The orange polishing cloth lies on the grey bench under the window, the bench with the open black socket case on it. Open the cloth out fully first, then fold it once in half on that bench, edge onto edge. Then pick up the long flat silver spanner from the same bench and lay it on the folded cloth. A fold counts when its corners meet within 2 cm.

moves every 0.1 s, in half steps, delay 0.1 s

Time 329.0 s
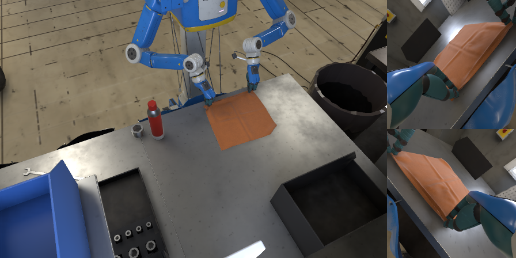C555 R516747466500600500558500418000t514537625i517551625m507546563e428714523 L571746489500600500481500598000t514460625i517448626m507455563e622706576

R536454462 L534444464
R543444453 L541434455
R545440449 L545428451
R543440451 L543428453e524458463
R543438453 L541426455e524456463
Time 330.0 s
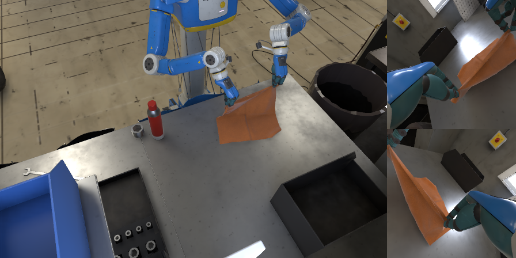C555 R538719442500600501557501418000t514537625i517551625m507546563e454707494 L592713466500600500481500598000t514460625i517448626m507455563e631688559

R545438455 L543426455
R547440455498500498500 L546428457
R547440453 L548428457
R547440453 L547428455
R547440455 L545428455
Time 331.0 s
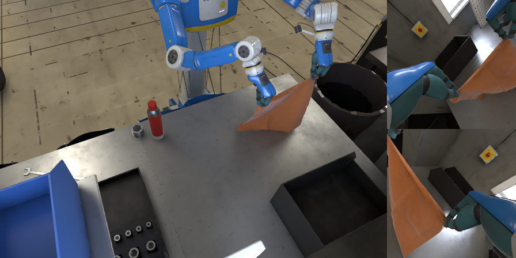C555 R564689416500600500557500418000t514537625i517551625m507546563e484681473 L616677441499600500482500598000t514460625i517448626m507455563e631664540

R548456439 L548446439
R548460437 L546452439
R539470448 L537464450
R526478462 L526476464
R511490483 L511488485
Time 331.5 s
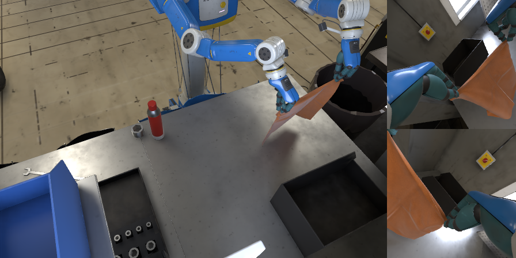C555 R577680401500600501557501418000t514537625i517551625m507546563e501660471 L628666426499600500482500598000t514460625i517448626m507455563e623650528

L500492498
hold
hold
L498498502
hold
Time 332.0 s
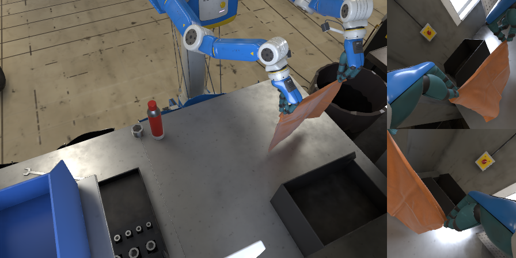C555 R578679399500600500557500418000t514537625i517551625m507546563e503657471 L629665425500600499482501598000t514460625i517448626m507455563e621647526

R494496502
R494496504
R494496504
hold
hold
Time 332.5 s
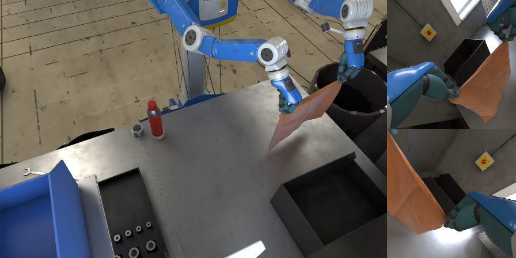C555 R578679400500600500557500418000t514537625i517551625m507546563e503657471 L629666425500600499482501598000t514460625i517448626m507455563e621647526

hold
hold
hold
hold
hold
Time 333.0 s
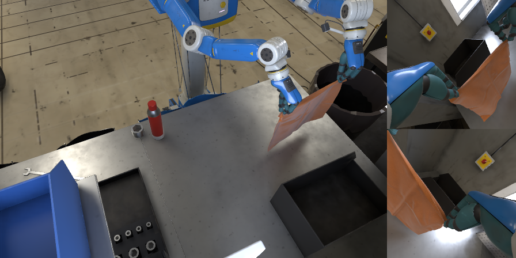C555 R578679399500600500557500418000t514537625i517551625m507546563e503657471 L629666425500600499482501598000t514460625i517448626m507455563e621647526

hold
hold
hold
hold
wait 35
R491522517 L490506505502498498500
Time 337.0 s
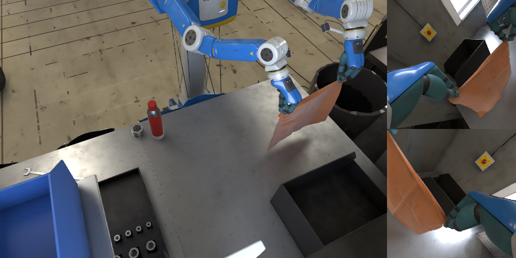C555 R578679399500600500557500418000t514537625i517551625m507546563e503657471 L629666425500600499482501598000t514460625i517448626m507455563e621647526

R484550529502500502500 L482518507
R474570538 L467530518
R466572542 L458532531
R461568548e445578511 L450536543
R457558555 L449536549e524542533
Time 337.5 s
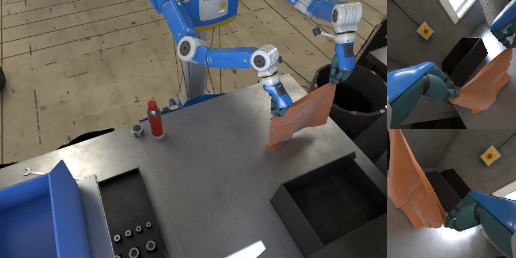C555 R573692406499600500557501418000t514537625i517551625m507546563e496672472 L624672428501600500481500598000t514460625i517448626m507455563e623654529

R455548555 L451538553
R453544555 L453540555
R455542555 L455542555
R455540555 L455540555
R451536555 L455542557
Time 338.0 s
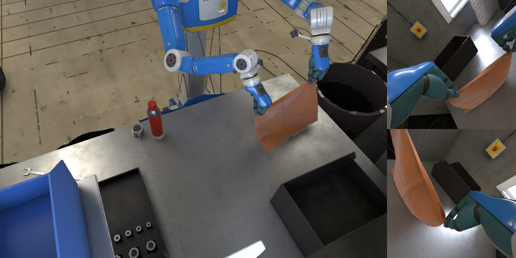C555 R562706420500600500557500418000t514537625i517551625m507546563e480690477 L611683441501600500481500598000t514460625i517448626m507455563e630666539

R449532555 L453544557
R449526553 L455546557
R449526553 L457552557
R451530551 L461558554
R455534549 L463562552
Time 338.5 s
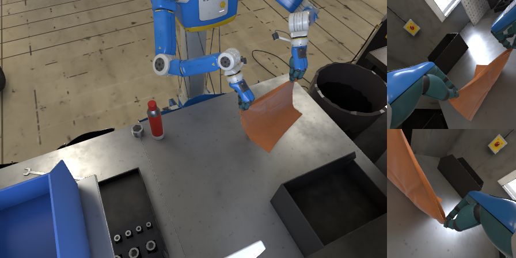C555 R549715434500600500557500418000t514537625i517551625m507546563e466701486 L600695455501600500480500598000t514460625i517448626m507455563e632676549

R457538547 L465568552
R459540545 L467570550
R463542546 L469572548e498536540
R463544546 L469574548
R467542544 L473572548
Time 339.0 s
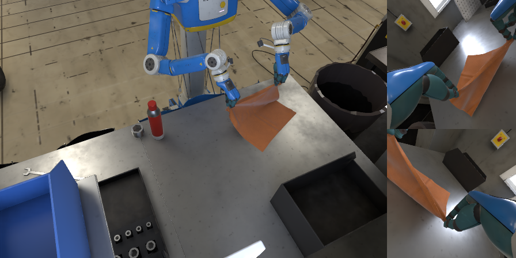C555 R538726446500600501557501418000t514537625i517551625m507546563e453709496 L591714468501600500481500598000t514460625i517448626m507455563e631687560

R469544544 L473572548
R471548546 L475574548
R471548546 L475574548
R473546548 L473574550
R473542548 L473568548
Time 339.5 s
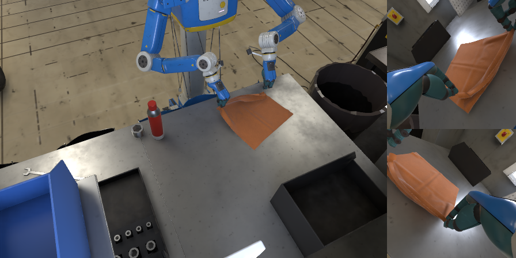C555 R530738457500600501557501418000t514537625i517551625m507546563e443714509 L584734480501600500480500598000t508452622i518455624m507455563e629697571

R477534543 L476554541
R482522531 L482536531
R491510517 L491518517
R496504506 L496506506
hold
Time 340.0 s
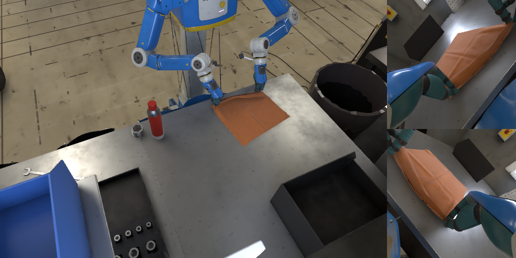C555 R525746466500600501557501418000t514537625i517551625m507546563e436716519 L579747489501600500481500598000t508452622i518455624m507455563e625703580

hold
hold
hold
R500496502
R502496502
hold
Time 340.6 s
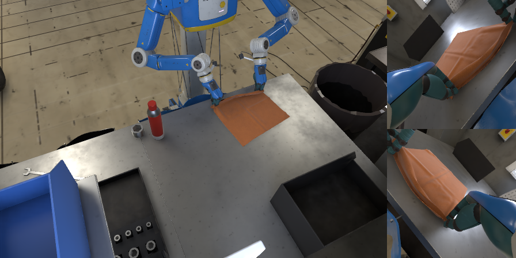C555 R525747466500600501557501418000t514537625i517551625m507546563e436716519 L579747489501600500481500598000t508452622i518455623m507455563e625703580

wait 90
Rt503523491i504480491m500499501
Rt502507497i501497498m500499505
Rt501489499i498518501m500497508
Rt501482499i498523500m500499507
Rt501479499i498524499m500500506
Rt500488500i499512499m500501504
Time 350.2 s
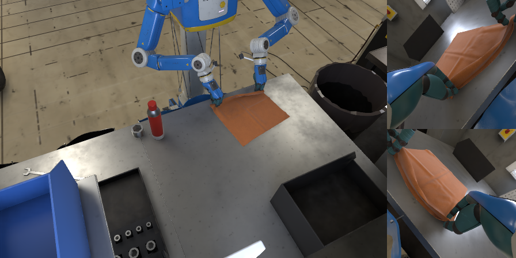C555 R525747466500600501557501418007t515531624i516563626m507543570e436716518 L579747489501600500481500598000t508452622i518455623m507455563e625703580

Rt500496500i500503500
hold
hold
hold
R500494500
R500488502
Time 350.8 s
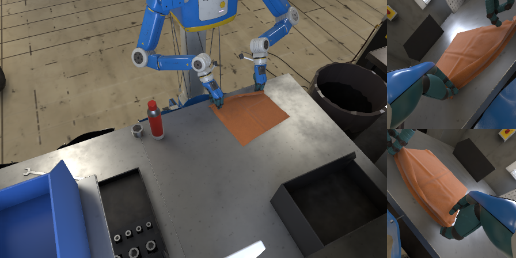C555 R525746466500600501557501418025t515519624i515574626m507544574e436716518 L579747489501600500481500598000t508452622i518455623m507455563e625703580

R500476502
R498466502
R514466497498498500500
R539474490498496500500
R569480480500494500500
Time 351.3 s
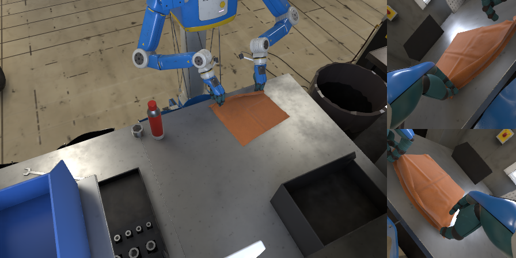C555 R527740466500600500558500419025t515519624i515574626m507544574e438716516 L579747489501600500481500598000t508452622i518455623m507455563e625703580

R591482473500492500500 L500498500
R603484474500490500500
R605488478498490498500
R607492484498490498500e588484457
R608498490498488498500
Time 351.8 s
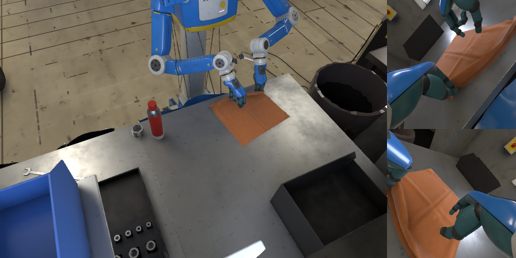C555 R552737459500600500564500423025t515519624i515574626m507544574e458715504 L579747489501600500481500598000t508452622i518455623m507455563e625703580

R608502494500488500500
R606506494500488500500
R608512496500488498500e585466473
R606522496500488498500e572450458
R584530495498492498500e556452463
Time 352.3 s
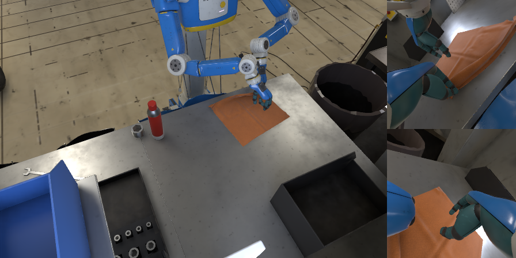C555 R581740457499600500572501431025t515519624i515574626m507544574e482709496 L579747489501600500481500598000t508452622i518455623m507455563e625703580

R548536493498494498500e535476484
R520534497e516496503
R502524500
R496514502
R496508502
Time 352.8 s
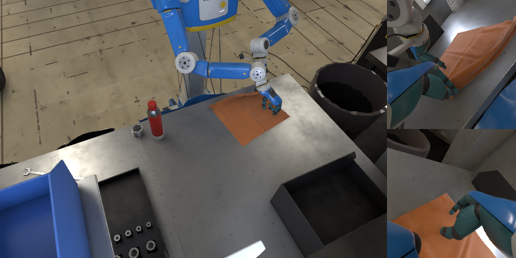C555 R590748456499600499575500433025t515519624i515574626m507544574e491703492 L579747489501600500481500598000t508452622i518455623m507455563e625703580

R502504496500502498500 L500498502
R507500488500504500500 L506498506
R513500479500508500500 L515498509
R520500471500510500500 L521500511e517486513
R524500465500512500500t500501500 L525500513
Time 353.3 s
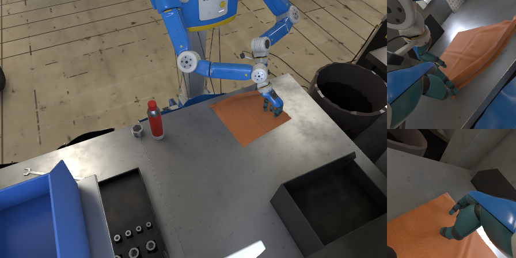C555 R593749453500600499572500431025t515519624i515574626m507544574e493702492 L581747490501600500481500598000t508452622i518455623m507455563e626702581

R528500464500514500500 L527498512
R526500466500514500500 L525498513
R522500469500512498500 L523498511
R517500475500510498500i500502499 L517498509
R509500481 L510498505
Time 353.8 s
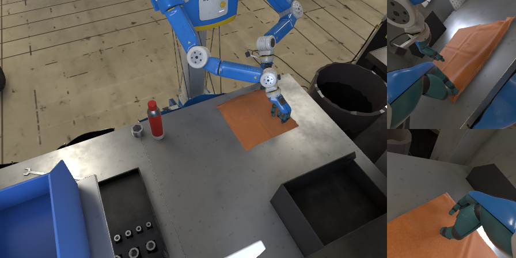C555 R600749444500600500564500423024t515519624i515573626m507544574e504695492 L588747493501600500480500598000t508452622i518455623m507455563e630699586

R505500490498504500500t501501500 L504498504
R500500496
Ri500500501 L498498500
Ri500499501
hold
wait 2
